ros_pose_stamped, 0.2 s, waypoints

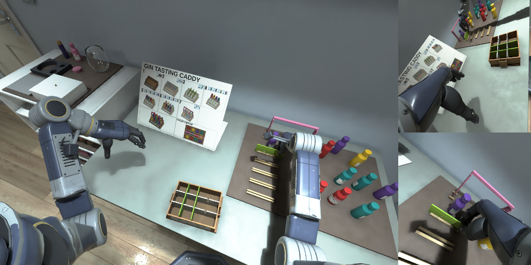R 575 -275 57, 0 0 -100, 97 -25 0, 0, tips 15 39 124, 23 51 125, 7 51 125, -10 40 59, -21 39 53. L 428 300 183, 0 0 -100, -50 87 0, 96, tips 15 12 123, 21 -106 124, 4 -106 125, -13 -107 122, -28 -104 102. Base. Camera 109 10 710, 63 8 -78, 12 -99 0
right_pose: {position: {x: 0.5749, y: -0.2750, z: 0.0570}, orientation: {x: -0.792, y: -0.610, z: -0.001, w: 0.001}}
right_gripper: {position: 0.0000}
right_thumb: {thumb_x: 0.0154, thumb_y: 0.0387, thumb_z: 0.1238}
right_index: {index_x: 0.0232, index_y: 0.0514, index_z: 0.1250}
right_middle: {middle_x: 0.0065, middle_y: 0.0513, middle_z: 0.1254}
right_ring: {ring_x: -0.0099, ring_y: 0.0401, ring_z: 0.0590}
right_little: {little_x: -0.0211, little_y: 0.0394, little_z: 0.0535}
left_pose: {position: {x: 0.4276, y: 0.2995, z: 0.1830}, orientation: {x: 0.258, y: -0.966, z: 0.000, w: 0.001}}
left_gripper: {position: 0.0960}
left_thumb: {thumb_x: 0.0150, thumb_y: 0.0120, thumb_z: 0.1231}
left_index: {index_x: 0.0211, index_y: -0.1057, index_z: 0.1242}
left_middle: {middle_x: 0.0040, middle_y: -0.1062, middle_z: 0.1253}
left_ring: {ring_x: -0.0125, ring_y: -0.1069, ring_z: 0.1215}
left_little: {little_x: -0.0282, little_y: -0.1044, little_z: 0.1022}
base: {forward: 0.0000, left: 0.0000, turn_left: 0.000}

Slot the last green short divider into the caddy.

right_pose: {position: {x: 0.5738, y: -0.2750, z: 0.0663}, orientation: {x: -0.792, y: -0.610, z: -0.001, w: 0.002}}
right_thumb: {thumb_x: 0.0165, thumb_y: 0.0545, thumb_z: 0.1179}
right_index: {index_x: 0.0215, index_y: 0.0439, index_z: 0.1220}
right_middle: {middle_x: 0.0055, middle_y: 0.0433, middle_z: 0.1208}
right_ring: {ring_x: -0.0100, ring_y: 0.0410, ring_z: 0.0573}
right_little: {little_x: -0.0207, little_y: 0.0394, little_z: 0.0534}
left_pose: {position: {x: 0.4281, y: 0.2995, z: 0.1828}, orientation: {x: 0.266, y: -0.964, z: 0.001, w: 0.002}}
base: {forward: 0.0005, left: -0.0004, turn_left: 0.000}
